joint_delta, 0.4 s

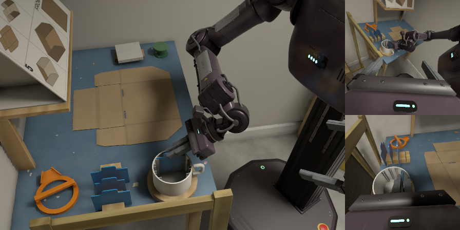R joints 31 32 -55 115 -66 -101 -37, 499 -141 108, 75 -34 -57, -42 -91 0, 7. L joints -16 78 45 136 -61 42 -86, 355 160 363, 15 -83 -53, -91 -33 27, 110. Torso joints 730. Camera 808 314 903, -37 -54 -76, -83 56 1

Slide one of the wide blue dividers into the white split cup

R472482574520513491418502
